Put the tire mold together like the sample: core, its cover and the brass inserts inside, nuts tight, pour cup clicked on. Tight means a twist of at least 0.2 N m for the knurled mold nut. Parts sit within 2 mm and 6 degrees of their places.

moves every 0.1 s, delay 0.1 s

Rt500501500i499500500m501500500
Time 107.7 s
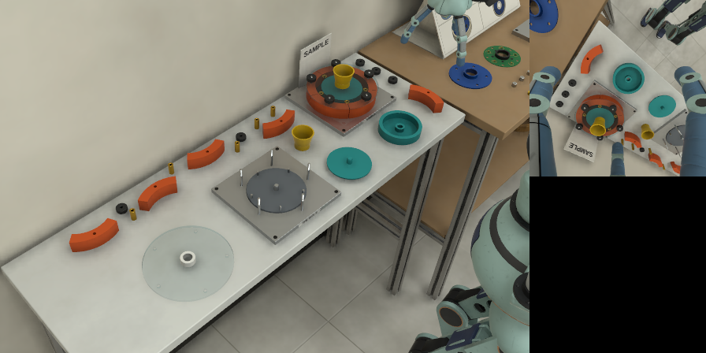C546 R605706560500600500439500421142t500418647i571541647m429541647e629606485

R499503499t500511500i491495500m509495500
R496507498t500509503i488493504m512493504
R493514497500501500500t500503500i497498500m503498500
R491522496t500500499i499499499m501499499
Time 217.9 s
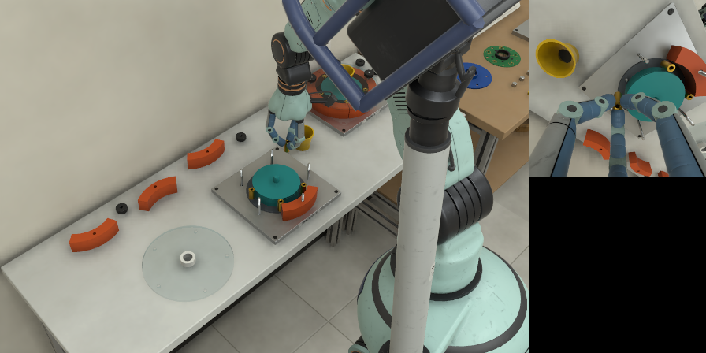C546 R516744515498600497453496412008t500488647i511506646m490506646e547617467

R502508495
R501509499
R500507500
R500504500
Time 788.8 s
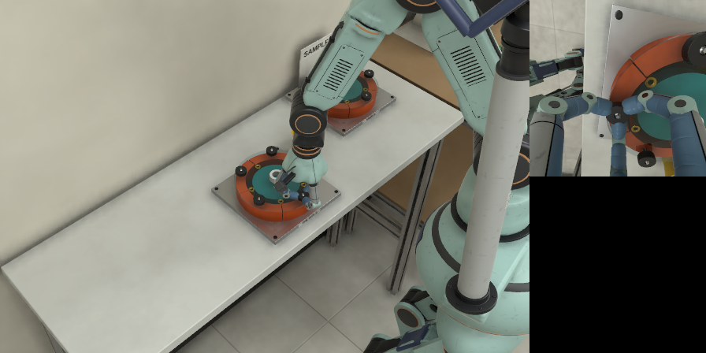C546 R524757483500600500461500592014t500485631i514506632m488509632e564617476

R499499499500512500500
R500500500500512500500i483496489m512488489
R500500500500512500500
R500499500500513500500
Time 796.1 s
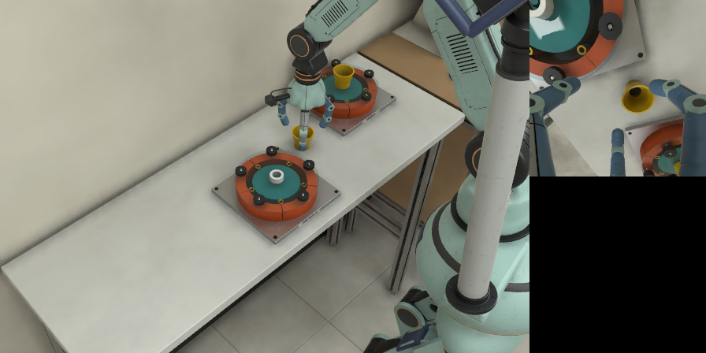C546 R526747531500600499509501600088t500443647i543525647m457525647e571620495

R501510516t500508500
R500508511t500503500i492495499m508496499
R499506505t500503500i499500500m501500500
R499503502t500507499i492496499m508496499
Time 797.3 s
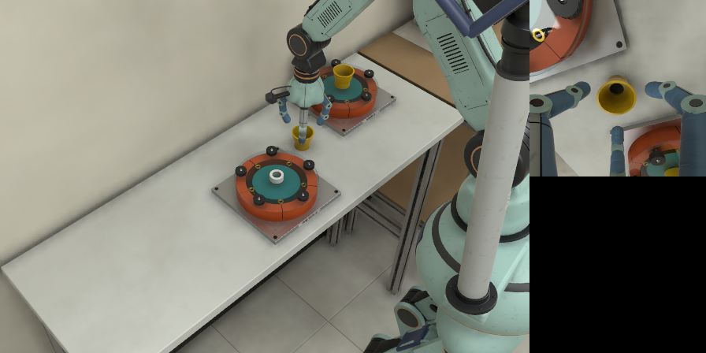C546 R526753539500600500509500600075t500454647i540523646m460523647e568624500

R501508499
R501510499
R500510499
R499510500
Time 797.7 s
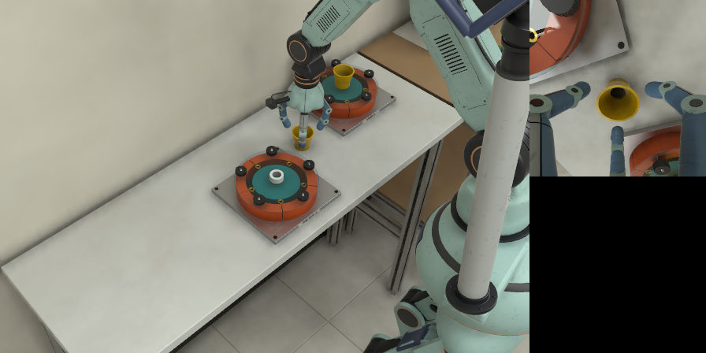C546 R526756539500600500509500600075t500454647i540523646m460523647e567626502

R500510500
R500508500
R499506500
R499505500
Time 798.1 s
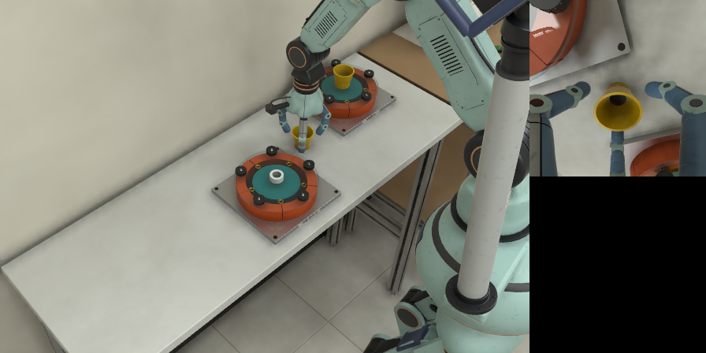C546 R526761539500600500509500600075t500454647i540523646m460523647e565628503

R500504500
hold
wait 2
Rt500512500i490494500m511494500
hold
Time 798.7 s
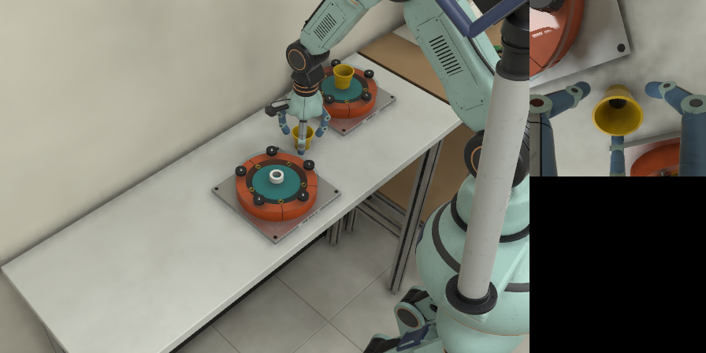C546 R526762539500600500509500600075t500454647i540523646m460523647e564629504

Rt500512500i490494500m511494500
Rt500512500i490494500m511494500
Rt500512500i490494500m511494500
Rt500511500i490494500m510494500
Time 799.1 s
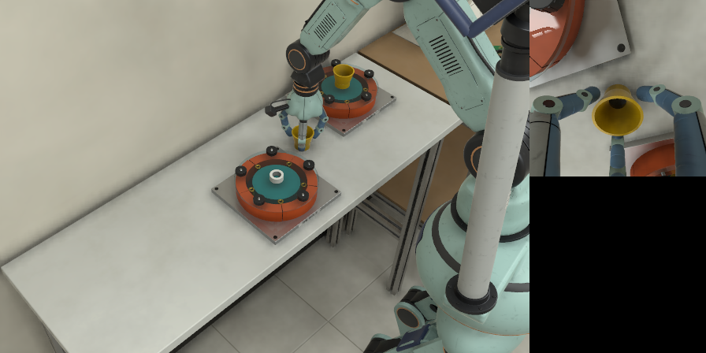C546 R526762539500600500509500600048t500469647i528516646m473516647e564629504

Rt500503498i496498498m505497497
Rt500509495i488493494m513492493
Rt500516492i480489490m521487488
Rt500518492i479488489m522487488
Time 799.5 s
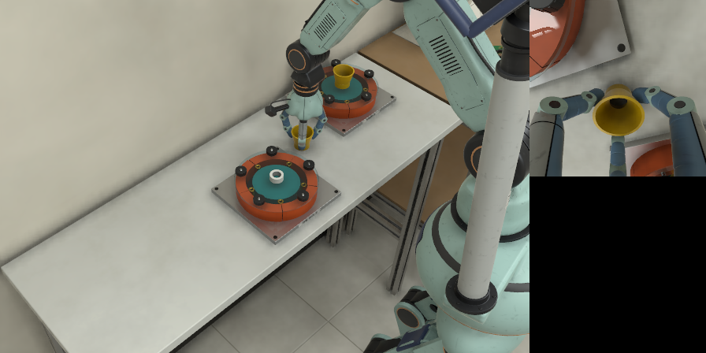C546 R526762539500600500509500600040t500473646i525514646m476514647e564629504

Rt500517493i479489490
Rm521487489
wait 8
R500499500
R500498500
R499494499
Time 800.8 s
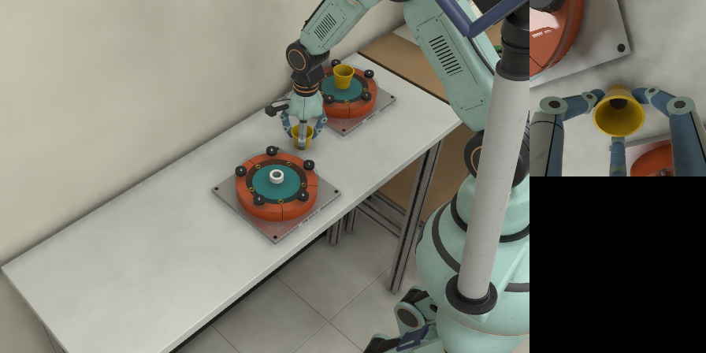C546 R526762539500600500509500600038t500473646i525514646m477514646e564629504

R499490498
R498484496m520486490
R497478494
R496475489
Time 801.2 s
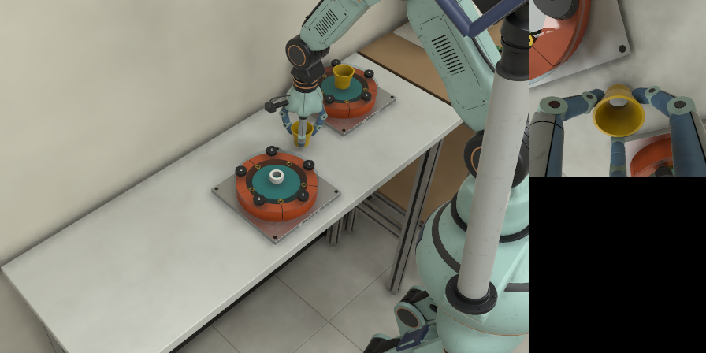C546 R526757538500600500509500600038t500473646i525514646m477514646e566627501

R495474484
R493476479
R490478474
R487483468
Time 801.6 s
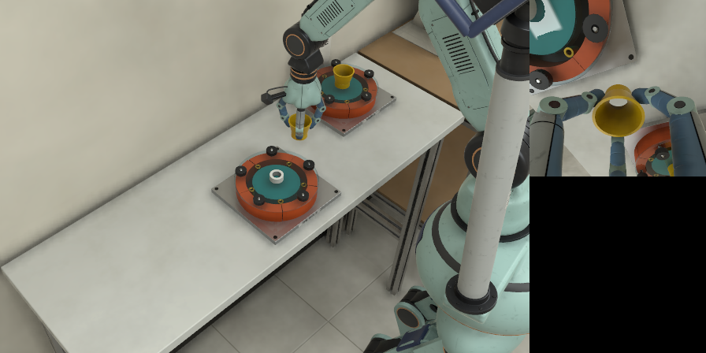C546 R523747531500600500509500600038t500473646i524514646m476514646e570620494

R485488464
R484494463
R483498463
R484500465
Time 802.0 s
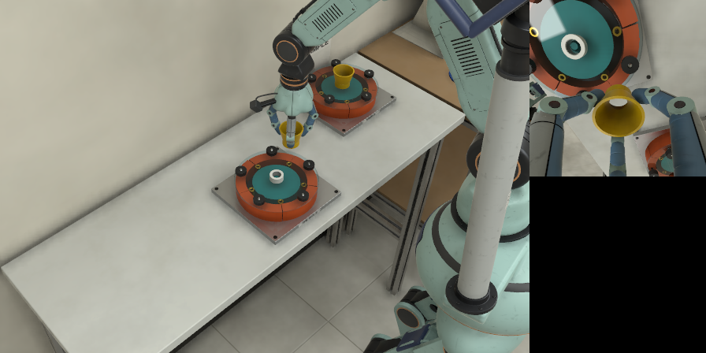C546 R518741518500600500509500600038t500473646i524514646m476513646e570617486

R486501468
R490504472
R493505478
R496506485
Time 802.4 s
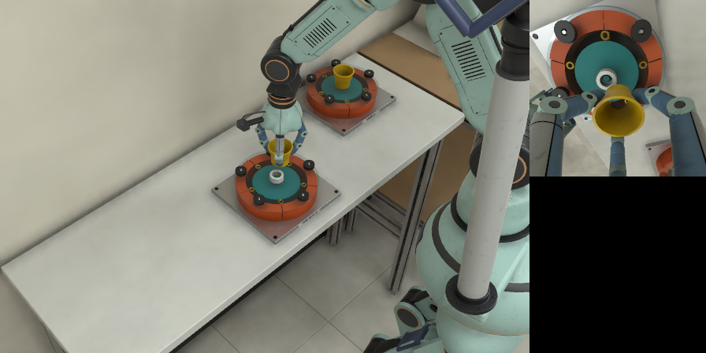C546 R511742502500600500509500600038t500473646i524514646m476513646e568617481

R497507491
R498506495
R498504499
R499502500
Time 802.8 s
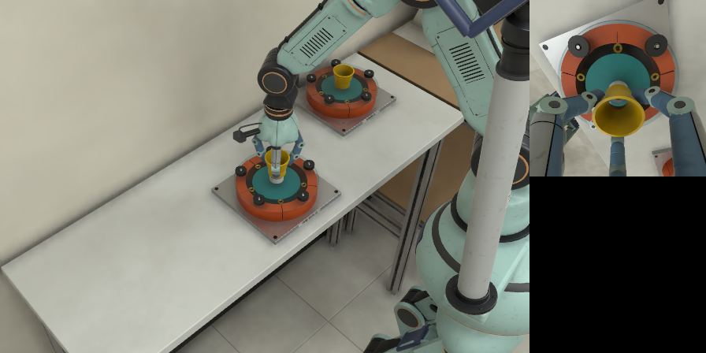C546 R509744497500600500509500600038t500473646i524514646m476513646e566618480

R500501500
hold
hold
R500500500
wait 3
R501500500
R501501501
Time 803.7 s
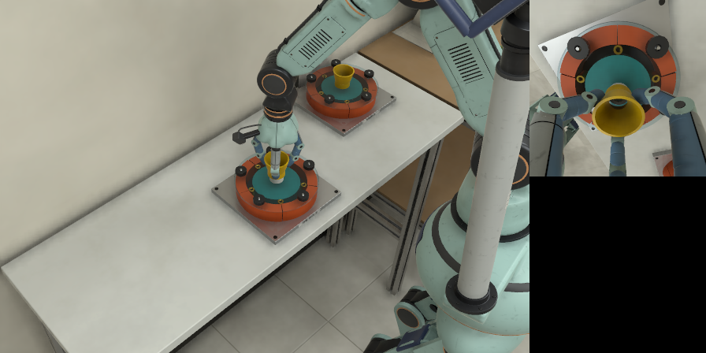C546 R509745497500600500509500600038t500473646i524514646m476513646e565618480

hold
R500501501
R501501500
R501501500
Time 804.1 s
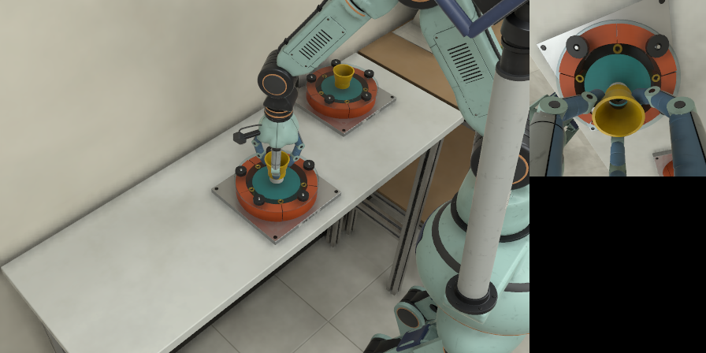C546 R509746498500600500509500600038t500473646i524514646m476513646e565618480

hold
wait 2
R500501501
R500502501
R500502500
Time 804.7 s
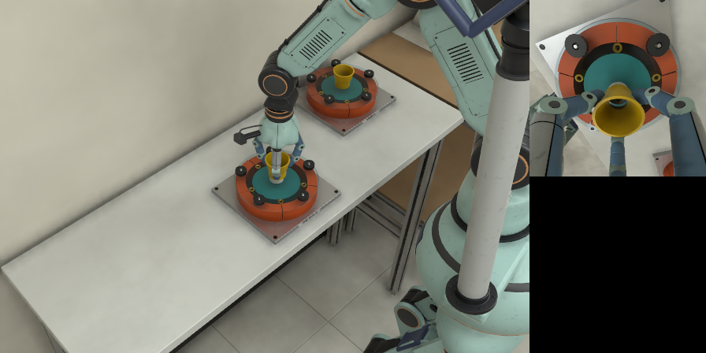C546 R510746498500600500509500600036t500474646i523513645m477513646e565618481

R500502499
R500502499
R500502500
R500503500
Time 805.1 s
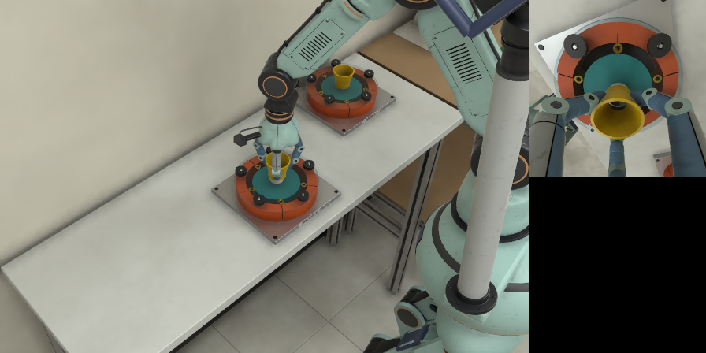C546 R510747498500600500509500600031t500476645i520512644m479510645e564619481

R500503500t500515494i484490492m519491491
R499503501
R500503501
R500503500
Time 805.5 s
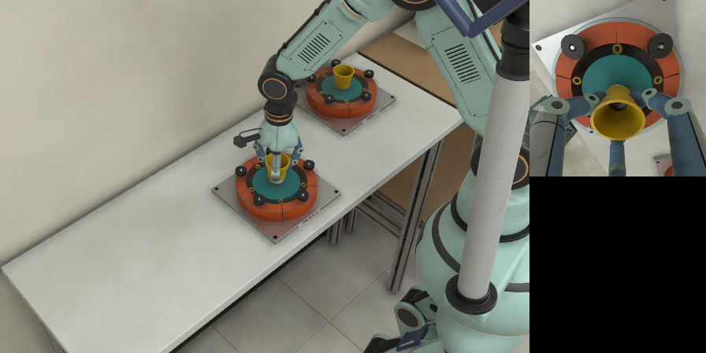C546 R510748498500600500509500600030t500477645i520512644m480511645e563619481

R500503500
R500503500
R500503500
R500503500
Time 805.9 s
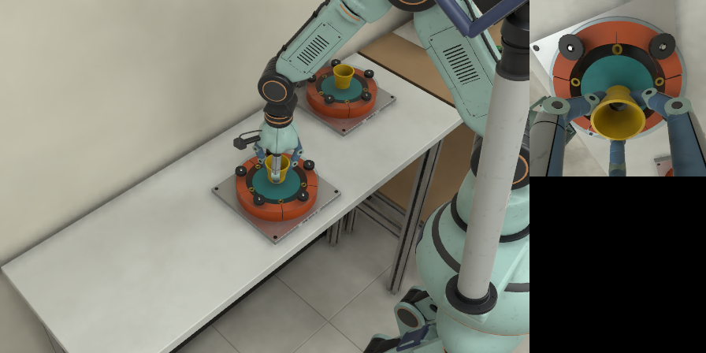C546 R510750498500600500509500600030t500477645i520512644m480511645e563620481

R500502500
R500502500i484489492
hold
hold
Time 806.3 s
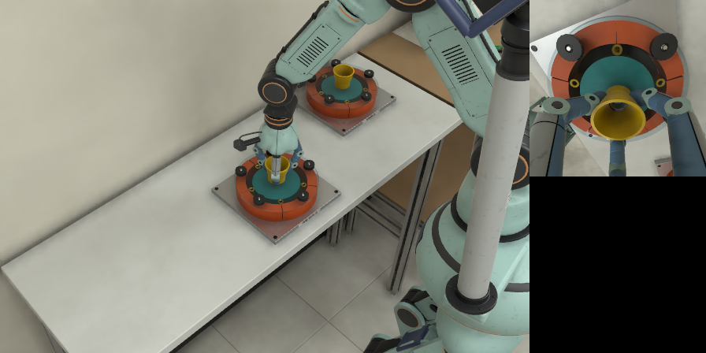C546 R510751498500600500509500600030t500477645i521512644m480511645e562620482

Rt500517492i480487489m521488489
R500501500t500524487i471482481m529484481
R500502500t500525486i470482480m530483479
R500503501m530483479
R500503501t500525486
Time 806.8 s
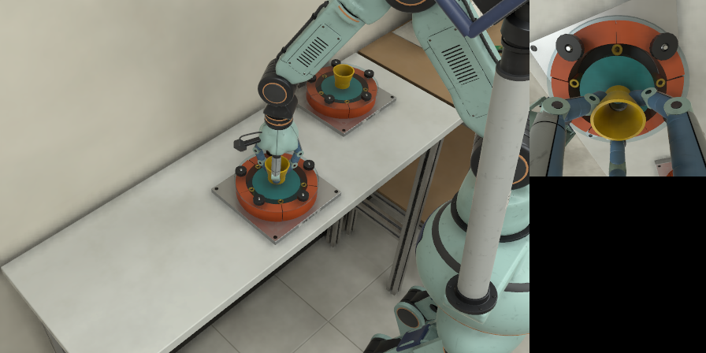C546 R510751498500600500509500600029t500478645i521511644m481511645e562621482

hold
R500503501
hold
R500503500t500526486i469483479m532482478
